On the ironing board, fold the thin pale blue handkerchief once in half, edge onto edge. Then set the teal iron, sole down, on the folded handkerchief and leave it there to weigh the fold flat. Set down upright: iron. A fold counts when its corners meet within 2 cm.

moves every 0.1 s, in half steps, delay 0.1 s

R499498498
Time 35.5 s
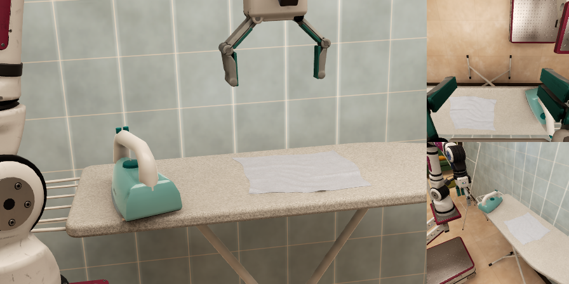C516 R522535448500600499401500487120e439463422

R499506513500508500500
R499518538500518500500
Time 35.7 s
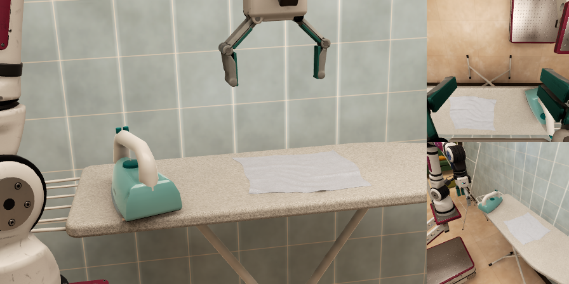C516 R522536449500600499401500489120e439463422

R500532559500528500500
R500540570500534500500
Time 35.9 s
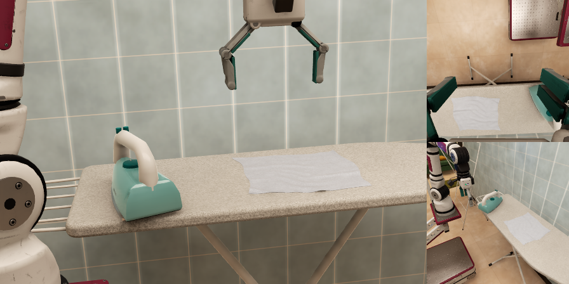C516 R522539456500600499400500499120e441464425

R499544577500538500500
R500544579502538499500
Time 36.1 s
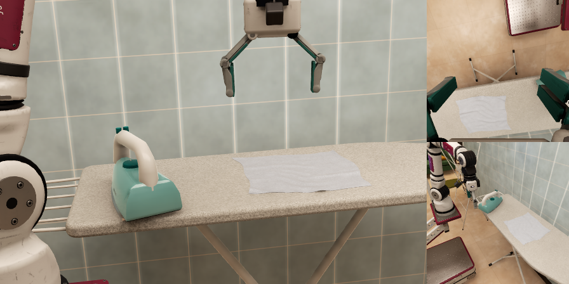C516 R522545464499600499401499513120e443465430

R500542579502538499500
R500542579502538499500
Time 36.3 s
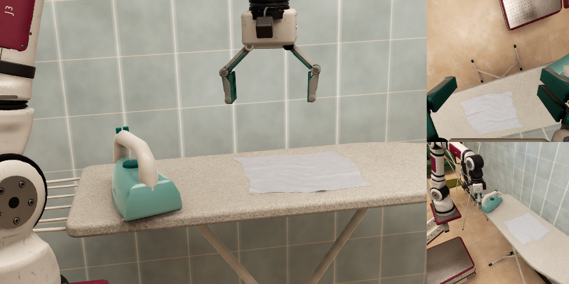C516 R522550473499600499404500528120e446467435

R500542579502538499500
R502544578502538499500
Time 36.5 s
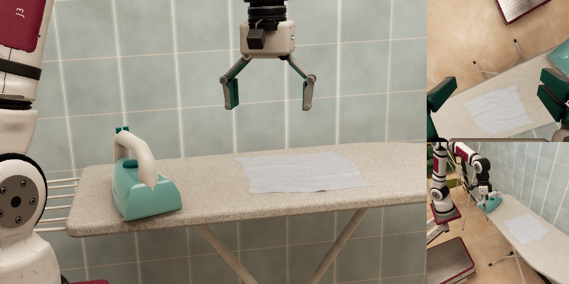C516 R522555482500600499409500541120e448469441

R500544579502538499500
R499542577502538499500
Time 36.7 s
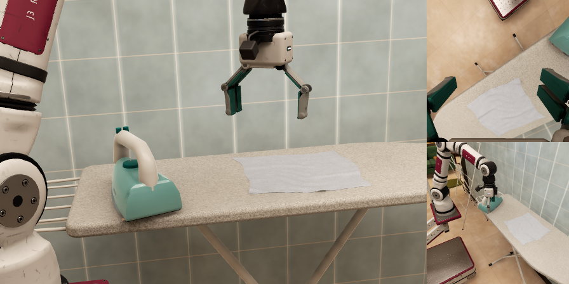C516 R522560490500600499416500554120e450472447

R500542579502538499500
R502542578500536500500
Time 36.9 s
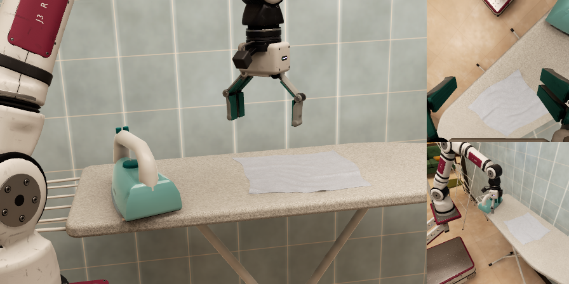C516 R522565499500600499425500566120e452475454

R500542579502536499500
R499542577502538499500
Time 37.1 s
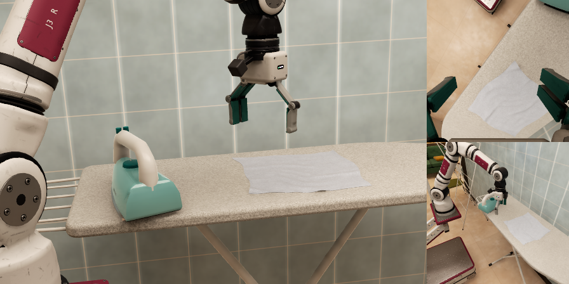C516 R522570508499600499435500576120e454479461

R499542577502538499500
R500542579502538499500
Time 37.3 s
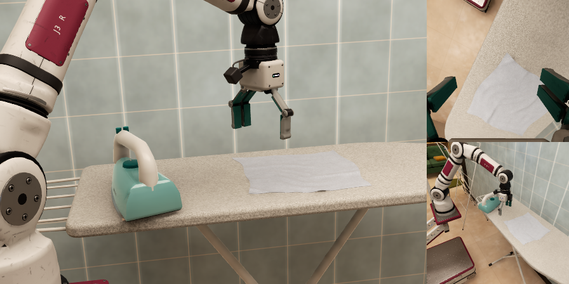C516 R522575516499600499447500585120e455484468

R500542579502538499500
R501542576502538499500
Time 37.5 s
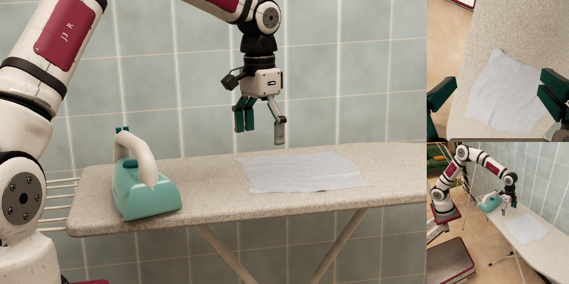C516 R522580525500600499460501592120e456490474

R501542576502536499500
R498542575502536499500
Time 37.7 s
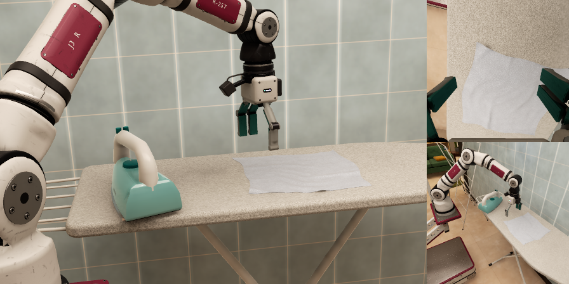C516 R522585534500600499473501596120e457496481

R499536566502532499500
R498526551502524499500
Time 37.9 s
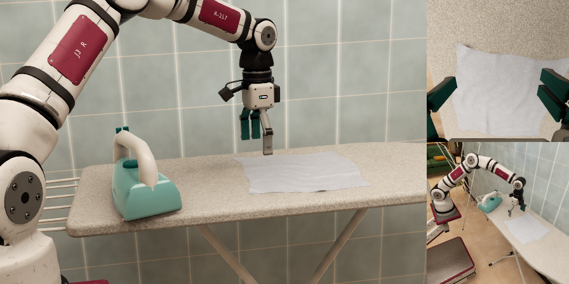C516 R522590542500600499486501599120e458503486

R501512526502514499500
hold
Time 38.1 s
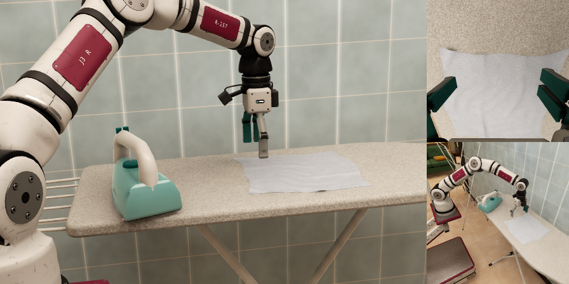C516 R522592545500600499492501600120e459506488

hold
R499494498
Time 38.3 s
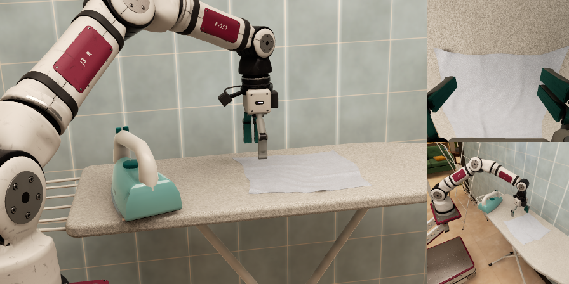C516 R522592545500600500492500600120e459506488

hold
hold
R498492496
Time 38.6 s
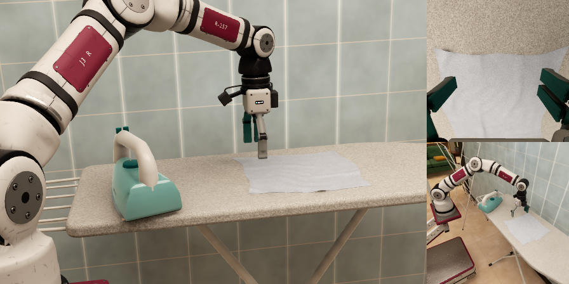C516 R522592545500600500492500600120e459506488

hold
hold
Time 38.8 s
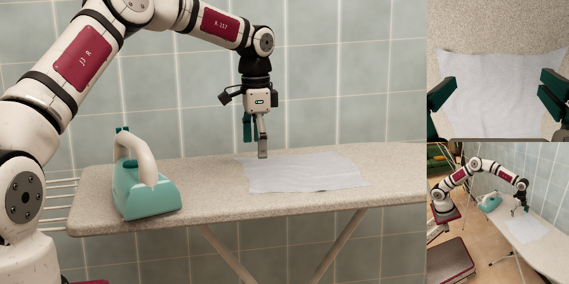C516 R522591545500600500492500600120e459506488

hold
R499514498
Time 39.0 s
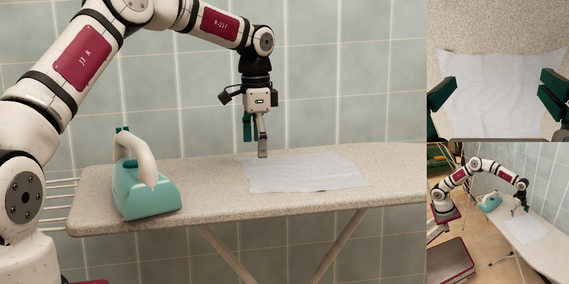C516 R522592545500600500492500600120e459506488

R498534496
R497546497
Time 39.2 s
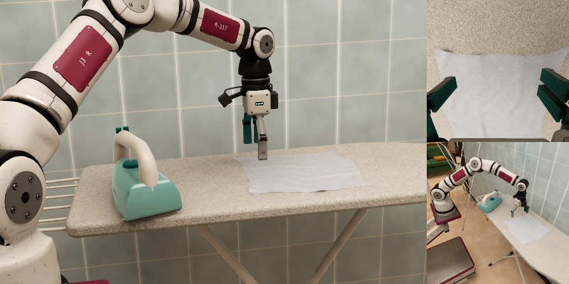C516 R521596545500600500492500600120e459507489

R497544499
R497536499
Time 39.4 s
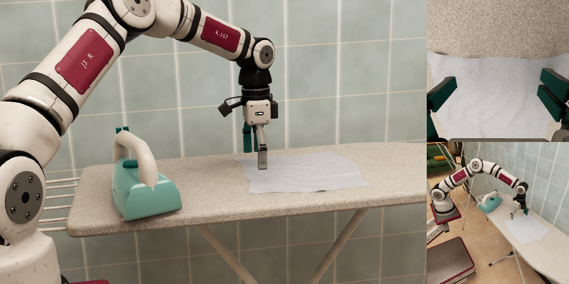C516 R521601545500600500492500600120e460509490

R499528498
R499520498
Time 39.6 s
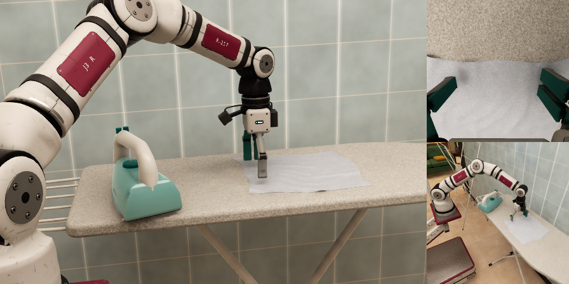C516 R521604545500600500492500600120e460510490

R497516497
R484506494
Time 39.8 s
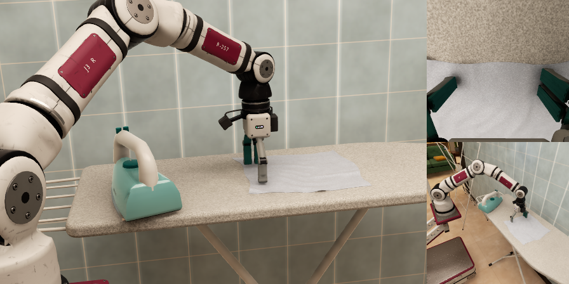C516 R521607545500600500492500600120e460511491

R469498490
R456498484
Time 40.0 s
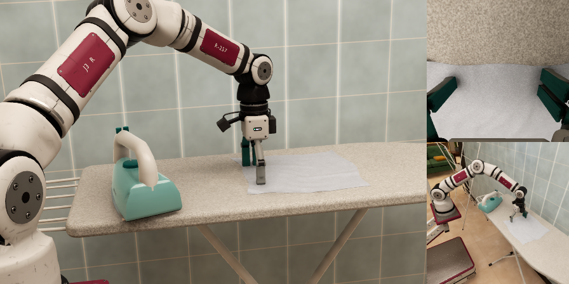C516 R518607544500600500491500600120e458509491

R453498482
R451498482
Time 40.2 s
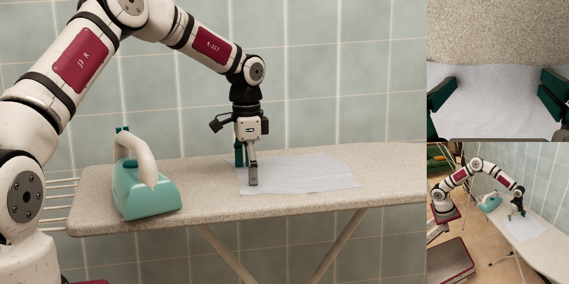C516 R513607542500600500491500600120e455506490

R452498484
R452498484
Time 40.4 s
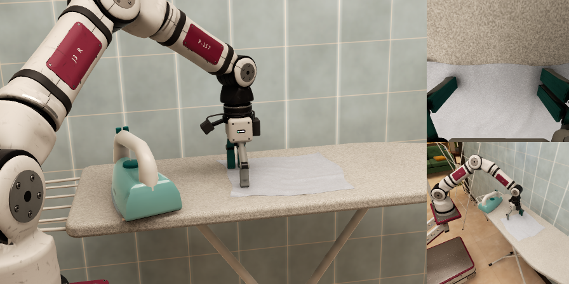C516 R508607541500600500491500600120e451503489

R455500483
R463500486
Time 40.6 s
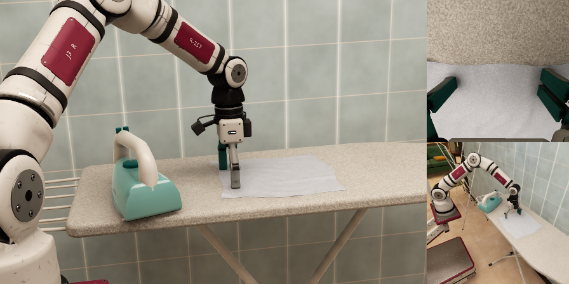C516 R504607539500600500491500600120e448500487

R471496489
R482486495
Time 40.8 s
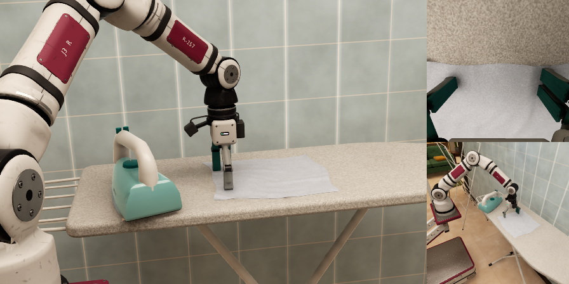C516 R501607538500600500491500600120e446498487

R494470496
R501454497
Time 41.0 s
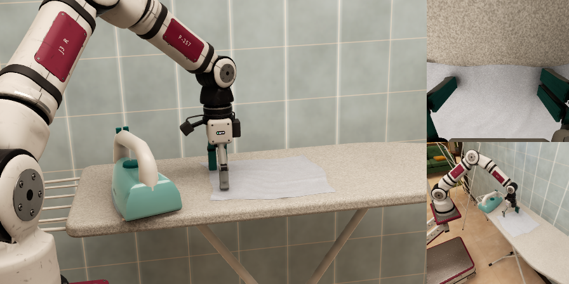C516 R500604538500600500491500600120e445497486

R499448498e487484490
R499456498
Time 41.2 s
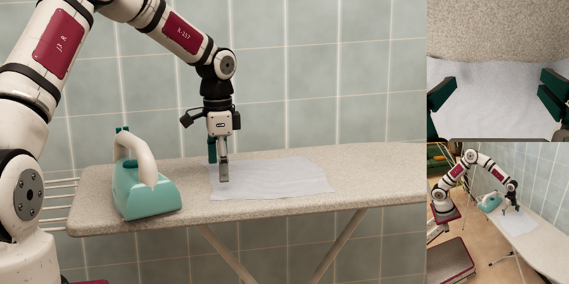C516 R500599538500600500492500600120e444495484

R499466498
R501480497
